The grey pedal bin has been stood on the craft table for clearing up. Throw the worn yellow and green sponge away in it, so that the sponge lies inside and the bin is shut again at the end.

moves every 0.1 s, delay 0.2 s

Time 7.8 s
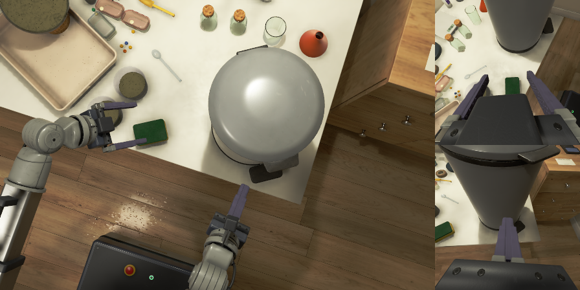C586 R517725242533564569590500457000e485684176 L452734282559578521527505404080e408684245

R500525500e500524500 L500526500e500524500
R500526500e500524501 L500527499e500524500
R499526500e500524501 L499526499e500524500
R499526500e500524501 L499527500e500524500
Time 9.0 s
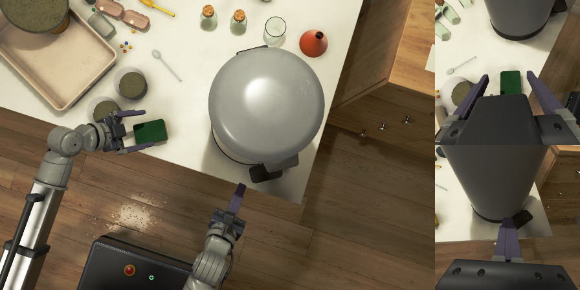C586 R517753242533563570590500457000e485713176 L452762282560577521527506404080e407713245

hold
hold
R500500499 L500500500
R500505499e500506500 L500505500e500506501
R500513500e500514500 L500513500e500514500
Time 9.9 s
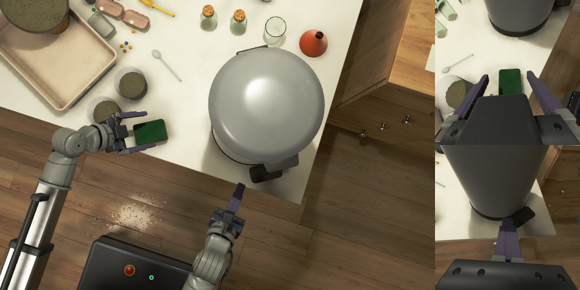C586 R517759242533563570590500457000e485719176 L452768282560577521527506404080e407719245

R500526500e500524501 L500526499e501524500
R499525499e500524500 L499527499e500524500
R500523499e499523499 L500524500e500523501
R500517500e499522497 L500518500e497522499
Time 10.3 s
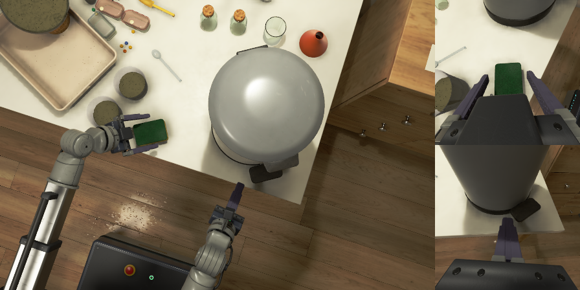C586 R517770242533564569590500457000e485730176 L452779282559578521527506404080e407730245

R500508500e499512498 L500509500e498512499
hold
hold
hold
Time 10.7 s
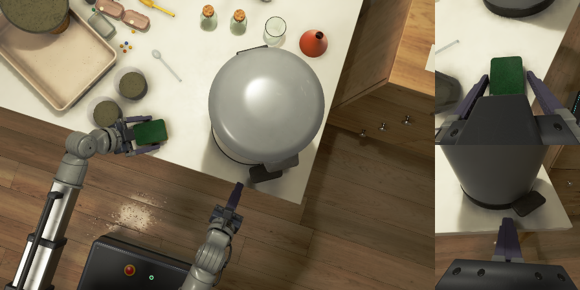C586 R517777242533563570590500457000e485738176 L452786282560577521527506404080e407738245

hold
L500499500500500500461
hold
hold
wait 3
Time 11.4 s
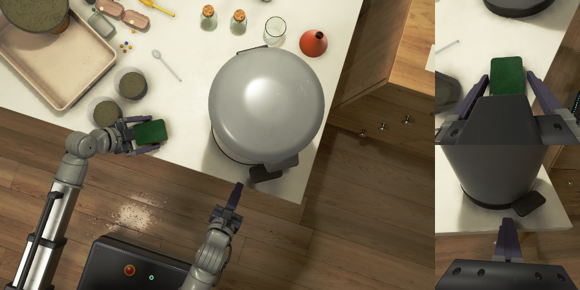C586 R517777242533563570590500457000e485738176 L452786282560577521527506404080e407738245

hold
hold
hold
hold
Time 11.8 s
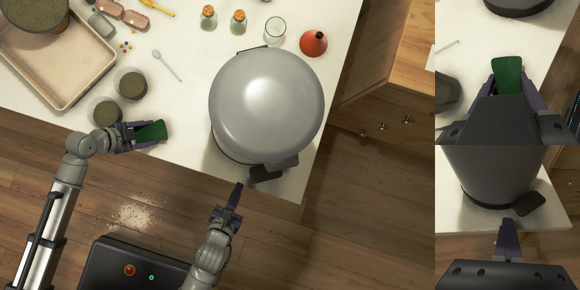C586 R517777242533563570590500457000e485738176 L452786282560577521527506404046e407738245

hold
L499500500500500500497
hold
hold
L500499499
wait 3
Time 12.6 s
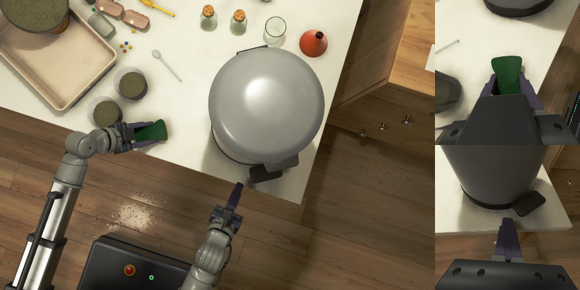C586 R517777242533563570590500457000e485738176 L452786282560577521527506404042e407738245

L500499500
R500495500e500496500 L500496500e500496501
R500491500e500492500 L500491500e500492501
R500486500e500486500 L500486500e500486501
R500482499e500483500 L500482500e500483500
R500477499e499479499 L500478500e500479500
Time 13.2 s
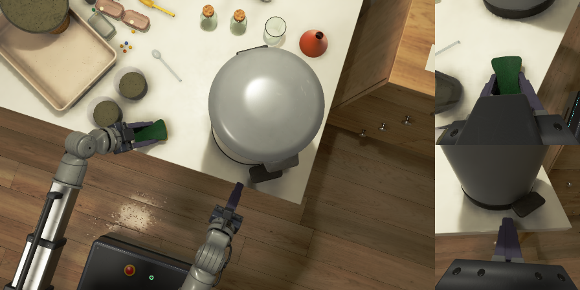C586 R517776242533563570590500457000e485736176 L452785282560577521527506404042e407736245

R499473500e499477499 L500474500e499477500
R499470500e499476498 L500470499e497476499
R500469500e498476497 L499468499e496476498
R500470499e499476498 L499469500e497476499
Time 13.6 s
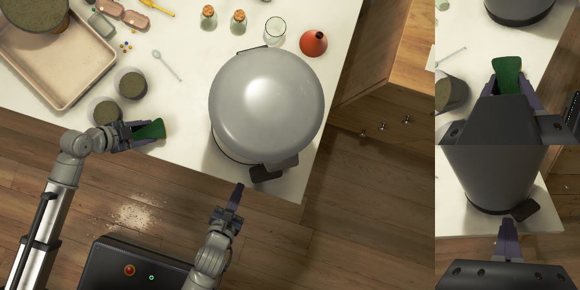C586 R517768242533563571590500457000e485728176 L452777282560577521527506404042e407728245

R500471500e500476499 L500471500e499476500
R500472500e499477499 L501472500e500477500
R500472500e500476500 L500472499e500476500
R500472499e500476499 L500472500e500476500
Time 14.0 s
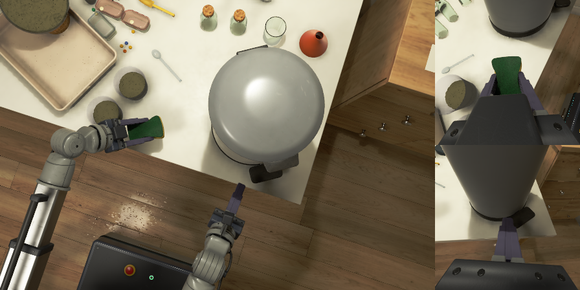C586 R517757242534561571590500457000e485718175 L452766282562576522527506404042e406718244

R500472499e500476499 L500472500e500476500
R500472500e499476500 L500472500e500476500
R500472500e499477500 L500472499e499477499
R499472500e499476500 L500471499e499476500
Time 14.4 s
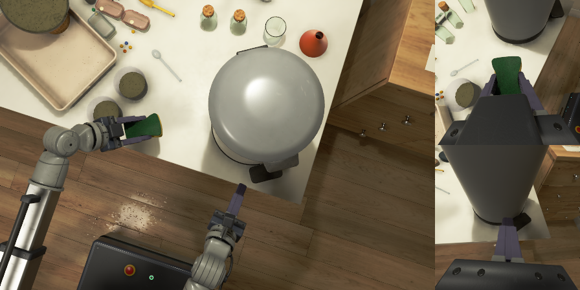C586 R517747242534561571590500457000e485708175 L452756282561576522527506404042e406708244

R499472500e499476499 L500471500e499476500
R500472500e499476500 L500472500e499476500
R500472500e500476500 L500472500e500476500
R500473499e500476499 L500472499e500476500
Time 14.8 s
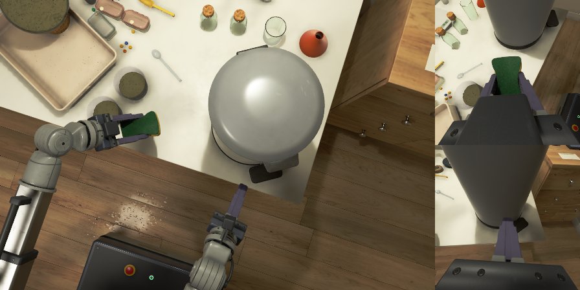C586 R517737242534561571590500457000e485698175 L452746282562576522527506404042e406698244

R500472499e499476499 L499471499e499476500
R500472500e500476499 L499472500e499476500
R500472500e499476500 L500472500e500476500
R499472500e499476500 L500472500e500476500
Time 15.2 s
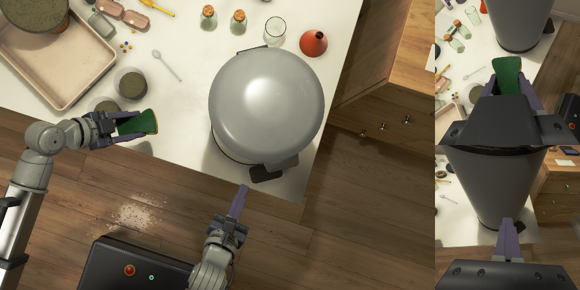C586 R517727242534562571590500457000e485688175 L452736282562576522527506404042e406688244

R499472499e499476499 L500472499e500476500
R500472499e500476499 L500472500e499476500
R500472500e500476500 L500472500e500476500
R500473500e500476500 L500473500e500476500
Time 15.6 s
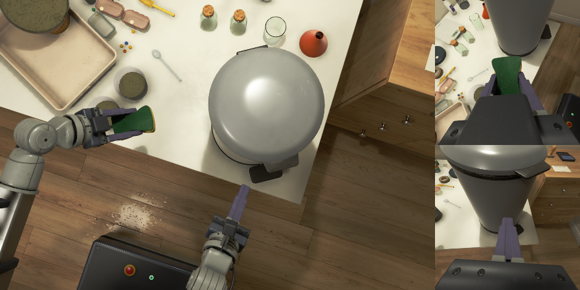C586 R517717242534561571590500457000e485678175 L452726282561576522527506404042e406678244

R500475500e500476501 L500475499e501476500
R500479499e501477502 L500479499e502477501
R500484500e501483502 L500483500e502483501
R500489500e500489501 L499489500e500489501
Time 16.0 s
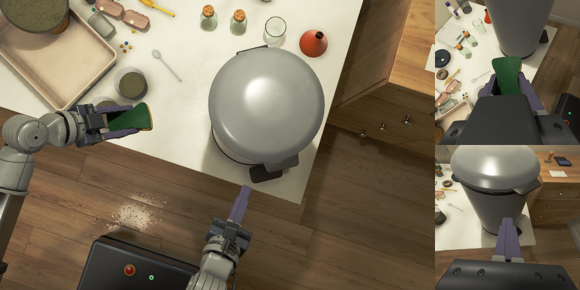C586 R517707242534562571590500457000e485668175 L452716282561576521527506404042e406668244

L499495500
R499498499
hold
hold
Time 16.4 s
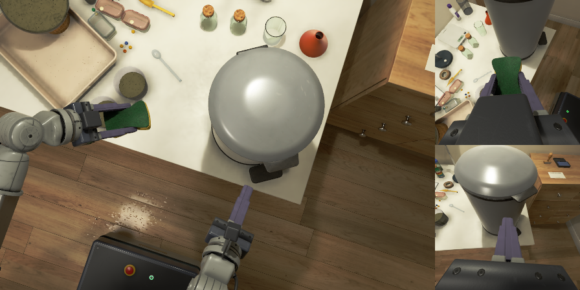C586 R517703242533563570590500457000e485663176 L452711282560577521527506404042e407663245

hold
R509506500496501502500 L503498496
R518513500492503504500 L506497492500501499500
R526518503489504505500 L511496488501501498500
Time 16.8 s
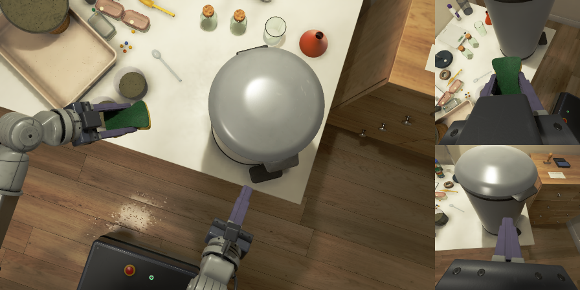C586 R517703242533563570590500457000e485663176 L452711282560577521527506404042e407663245

R527517506489504505500 L514495486501502498500
R523511513493502504500 L517494483501502497500
R516503518 L520493481501502496500
R511494518502500499500 L523491480502502495500
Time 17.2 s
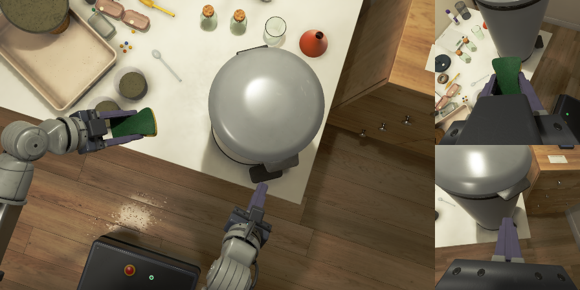C586 R527710244532574559588500453000e494663184 L457710277563575521525506403042e409663241

R508487515507500496500 L525490480502501495500
R504478511511500494500 L527489481501501494500
R501472509515500492500 L529488482501501493500
R499466511517499491500 L532487484502501492500
